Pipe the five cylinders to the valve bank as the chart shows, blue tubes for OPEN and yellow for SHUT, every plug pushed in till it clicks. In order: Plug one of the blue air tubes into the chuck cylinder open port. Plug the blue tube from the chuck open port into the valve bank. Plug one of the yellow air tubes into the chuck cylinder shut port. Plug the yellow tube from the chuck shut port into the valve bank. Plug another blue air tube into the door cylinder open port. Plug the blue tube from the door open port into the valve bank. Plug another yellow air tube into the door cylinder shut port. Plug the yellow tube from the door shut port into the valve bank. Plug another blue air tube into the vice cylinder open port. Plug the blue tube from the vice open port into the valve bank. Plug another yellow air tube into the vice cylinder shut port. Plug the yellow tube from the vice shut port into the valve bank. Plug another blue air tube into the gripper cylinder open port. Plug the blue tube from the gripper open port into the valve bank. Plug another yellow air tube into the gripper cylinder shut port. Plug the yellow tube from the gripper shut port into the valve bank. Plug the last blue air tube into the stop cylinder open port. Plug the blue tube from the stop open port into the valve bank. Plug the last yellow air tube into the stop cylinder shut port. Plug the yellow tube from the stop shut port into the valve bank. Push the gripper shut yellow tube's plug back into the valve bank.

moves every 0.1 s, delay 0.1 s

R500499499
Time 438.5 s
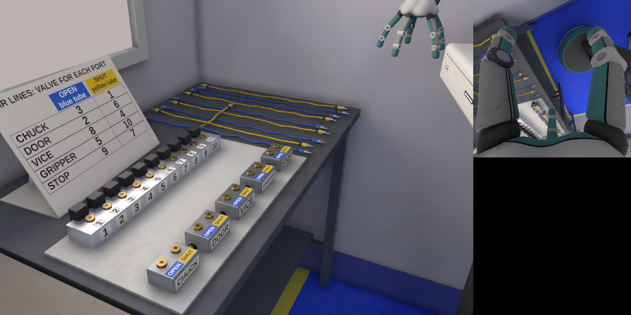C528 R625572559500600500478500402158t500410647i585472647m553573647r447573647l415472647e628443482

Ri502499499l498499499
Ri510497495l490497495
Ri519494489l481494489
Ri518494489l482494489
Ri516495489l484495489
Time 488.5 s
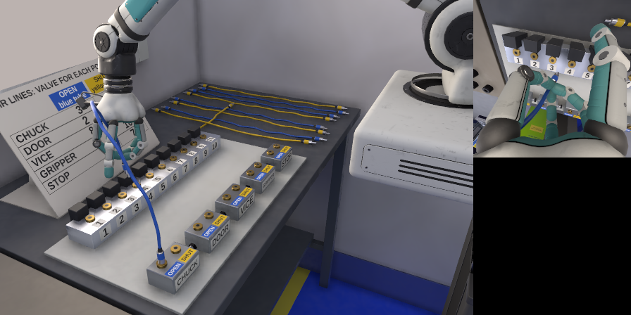C528 R434609456497598479597508524000t500493632i589471645m504504630r493508633l411471645e514486442

R501510500
R501503500
R502499501500500501500
hold
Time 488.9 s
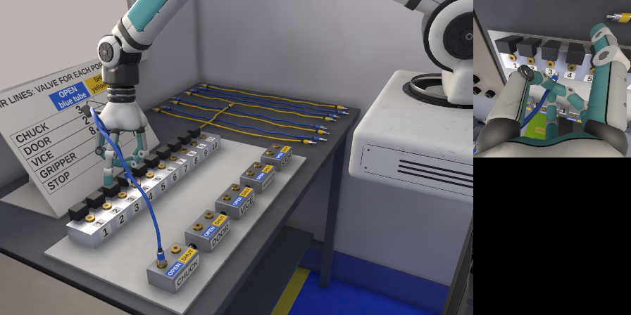C528 R434614456496598478597509521000t500493632i589471645m504504631r493508633l411471645e513489443

hold
hold
R498501497499500503500
R495504495498500505500
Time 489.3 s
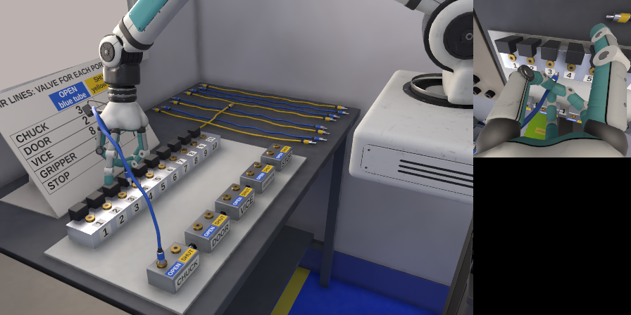C528 R435613456495598478597509520000t500493632i589471645m504504631r493508633l411471645e513488443

R494505494497501506500
R495505495497501506500
R498504497498500504500
R501504498
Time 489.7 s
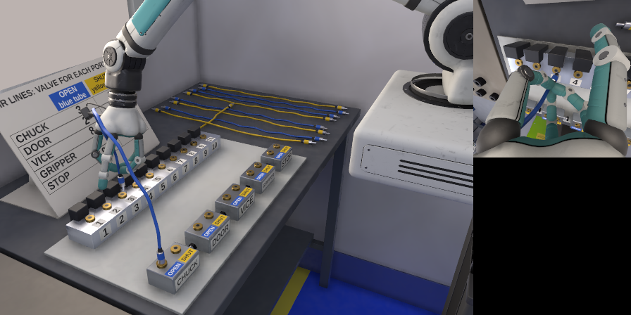C528 R431616454487596475597518519000t500493632i589471645m504504631r493508633l411471645e513489443

R502503499
R503503498
R503503499
R502504500
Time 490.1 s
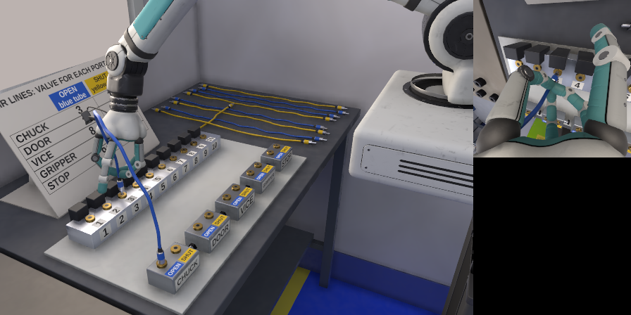C528 R431618453486596474596519519000t500493632i589471645m504504631r493508633l411471645e512490444

R502505500
R502506500
hold
R501502501
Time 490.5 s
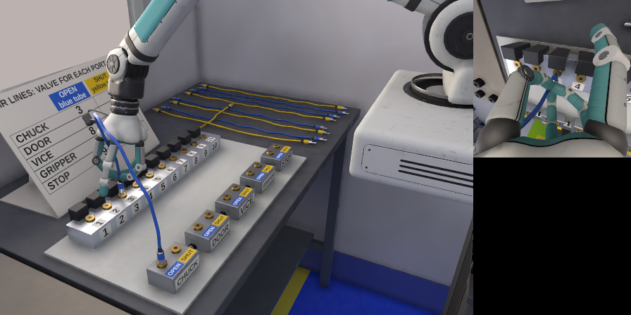C528 R432620453486596474596519519000t500493632i589471645m504504630r493508633l411471645e512491444

hold
hold
hold
R502504500
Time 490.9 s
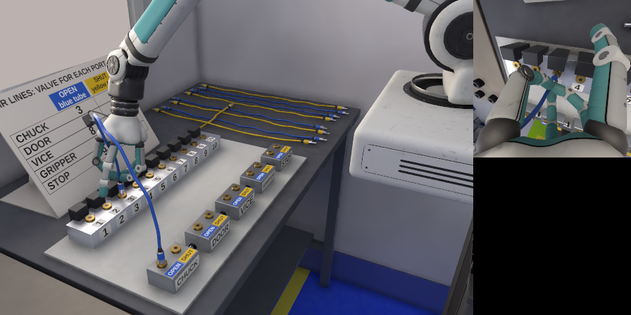C528 R432620453486596474596519519000t500493632i589471645m504504631r493508633l411471645e512491444

R502507500
R502509500
R503510500
R503512500
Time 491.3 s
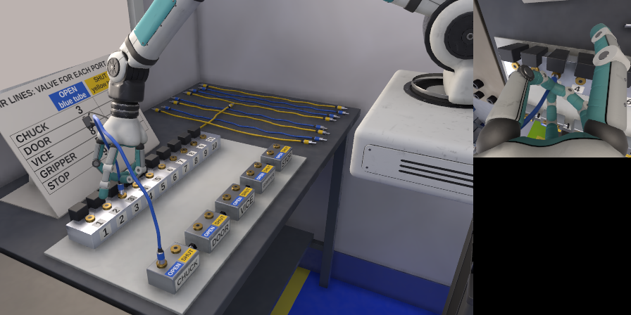C528 R431621453486596474596519519000t500493632i589471645m503503630r493508633l411471645e511492444

R503513500
hold
hold
R503504499
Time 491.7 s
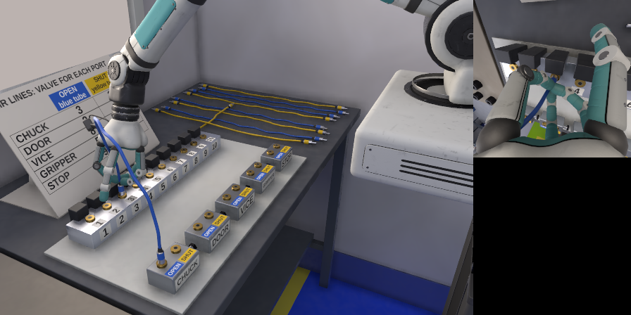C528 R431623453486596474596520519000t500493631i589471645m503503630r493508632l411471645e511494444

R503500499
R502499500
R502497500
R502497500
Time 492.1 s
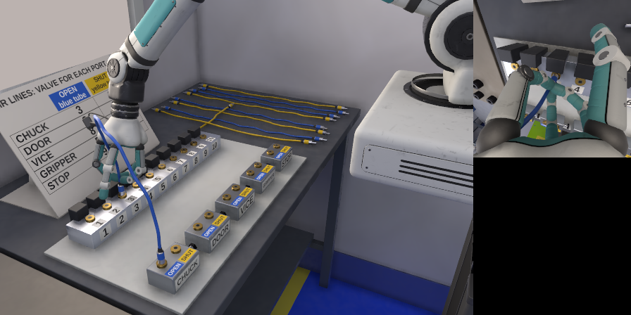C528 R431621453486596474596519519000t500493632i589471645m503503630r493508633l411471645e511493444

hold
hold
Rt500513488i502499499m494493491r510488488l498499499
R502498500t500503494i510497494m499500497r505495494l488496494
Rt500492499i519494488m505508501r499503498l485495491
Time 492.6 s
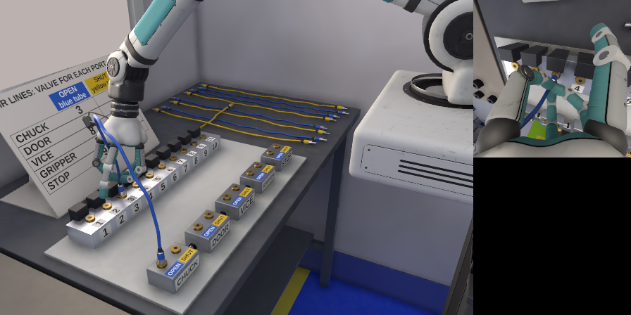C528 R432621453486596474596519519000t500493632i590471644m503503630r493508633l410471644e511492444

Rt500489501m507511502r497507500l483495489
Rt500489502i512496492r496508501l486496489
Rt500494501i507498495r497505501l491497493
Rt500498500i505498496l495498496
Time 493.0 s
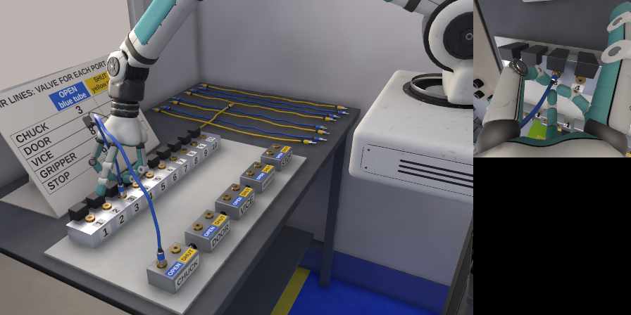C528 R432621453486596474596519519019t500482633i609465632m510513632r490515632l391465632e512492444

Rt500501500l498499498
R501498500t500501500r500499500
R501496500
R501491502501500499500l497499497
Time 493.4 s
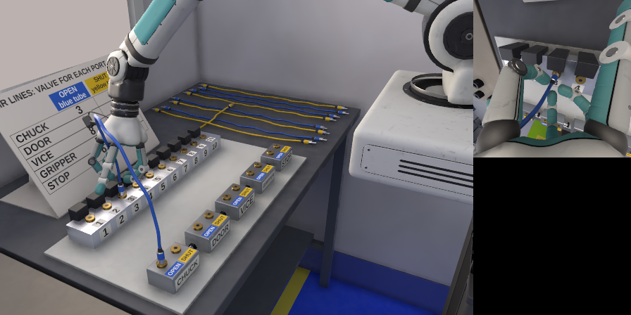C528 R432620453486596474596519519021t500482632i612463630m510514632r489515633l389464631e512492444

R501485504504500498500l497499497
R502476507510499495500l496499496
R503466512518498491500l497499497
R501457517524497488500
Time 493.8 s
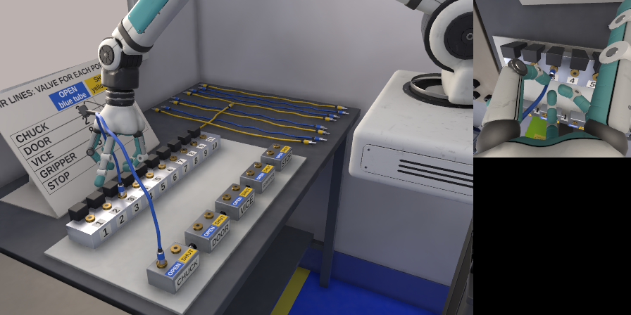C528 R432612455492599485597511522021t500482632i612463630m511515632r489515633l389464631e513488442

R501451519526497486500
R501446520525498488500l498499498
R502442518521499493500
R504440515514498498500l499500499
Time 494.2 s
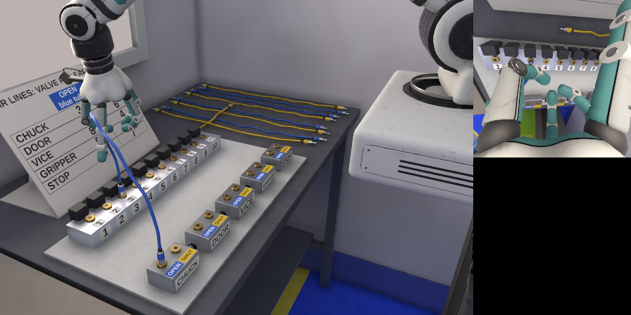C528 R432591464509597521596486525021t500482632i612463630m511515632r489515632l388463630e515482433

R505441512507497503500
R511448514501497506500
R522461520496498505500
R532476529493498503500
